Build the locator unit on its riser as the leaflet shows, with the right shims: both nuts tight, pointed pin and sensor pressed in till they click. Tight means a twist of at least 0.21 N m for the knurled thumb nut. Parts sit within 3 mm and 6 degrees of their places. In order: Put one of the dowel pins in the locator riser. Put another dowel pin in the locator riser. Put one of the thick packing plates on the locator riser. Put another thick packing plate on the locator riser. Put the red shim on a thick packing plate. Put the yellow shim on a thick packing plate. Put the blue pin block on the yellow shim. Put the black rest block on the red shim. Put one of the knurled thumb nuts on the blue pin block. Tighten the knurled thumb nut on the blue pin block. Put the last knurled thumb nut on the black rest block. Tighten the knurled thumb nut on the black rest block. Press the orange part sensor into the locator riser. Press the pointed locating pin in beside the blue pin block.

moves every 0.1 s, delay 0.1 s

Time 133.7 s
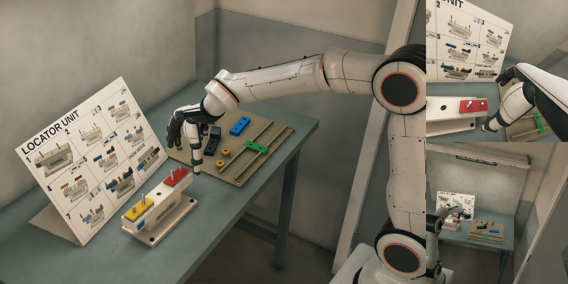C536 R480694503489599493454501589122t521495677i533639678m509638679r486557594l470556584e582592420

R527501548503517498500
R527501549502517498500
R527501548502517497500
R527503547502517497500
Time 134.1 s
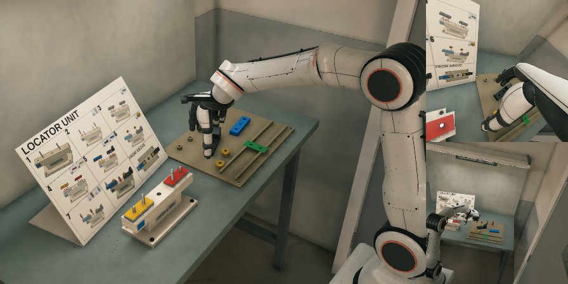C536 R491694524491600497477501597122t521495677i533639678m509638679r486557594l470556584e579594426

R527505546502517497500
R529505547502517497500
R529505546502517497500
R527506544502517497500
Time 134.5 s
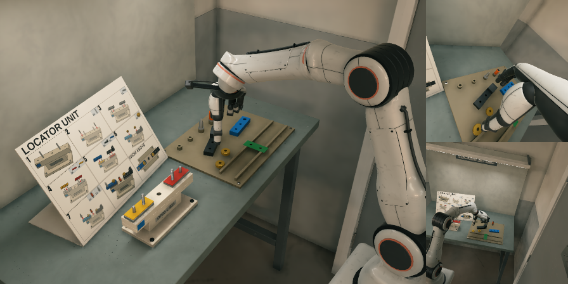C536 R505697546495600500505500600122t521495677i533639678m509638679r486557594l470556584e574599438

R526509544502517497500
R526512545501517498500
R526515544501517498500
R526517542501517497500
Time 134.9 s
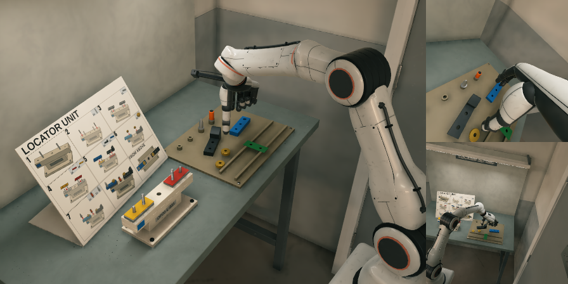C536 R516702566497600500530500595122t521495677i533639678m509638679r486557594l470556584e569608451

R522520535501514497500
R516522525502511498500
R508518513502507499500
hold
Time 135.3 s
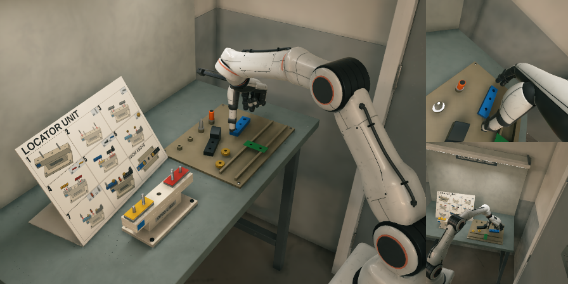C536 R523711577500600501545499589122t521495677i533639678m509638679r486557594l470556584e566616460

R500500500
hold
hold
hold
hold
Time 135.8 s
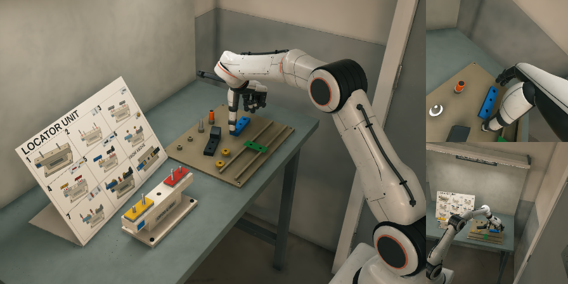C536 R523712577500600502546498589122t521495677i533639678m509638679r486557594l470556584e565618461

R500499499
hold
R500499499
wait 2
R499503500
R498508500
R498511499
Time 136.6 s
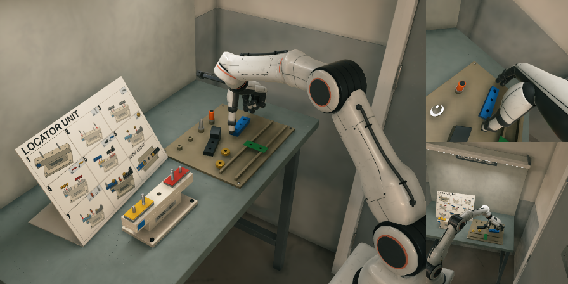C536 R522713577500600502546498589122t521495677i533639678m509638679r486557594l470556584e565618462

R500511499
R500509499
R500505499
R500501499
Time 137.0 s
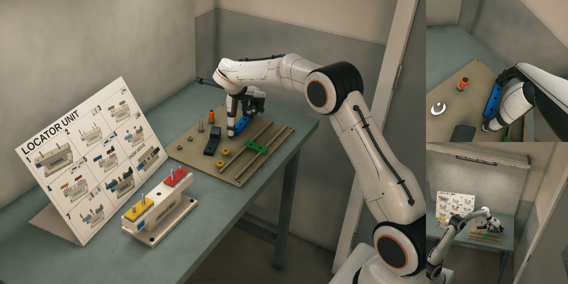C536 R522718577501600502546498589122t521495677i533639678m509638679r486557594l470556584e564620463

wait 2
Rt500503500i500496500m500496500
hold
Ri500496500
Rt500503500i500496500m500496500
